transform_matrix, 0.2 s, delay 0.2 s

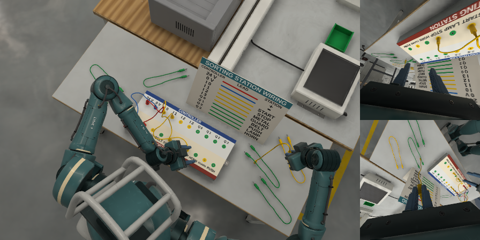R 480 -368 397, 16 23 -96, -82 57 0, 10. L 345 -49 186, 45 -46 -77, 71 70 0, 50. Base. Camera 108 -122 1511, 25 13 -96, 49 -87 1
right matrix: -0.549 -0.821 0.158 0.480 -0.787 0.571 0.234 -0.368 -0.283 0.004 -0.959 0.397; gripper: 0.010
left matrix: -0.539 0.712 0.450 0.345 0.545 0.702 -0.457 -0.049 -0.642 -0.001 -0.767 0.186; gripper: 0.050
base: 0.000 0.000 0.000

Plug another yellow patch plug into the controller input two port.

right matrix: -0.380 -0.914 0.143 0.478 -0.853 0.405 0.328 -0.366 -0.357 0.003 -0.934 0.432; gripper: 0.000
left matrix: -0.539 0.712 0.450 0.345 0.546 0.702 -0.457 -0.049 -0.642 -0.001 -0.767 0.186
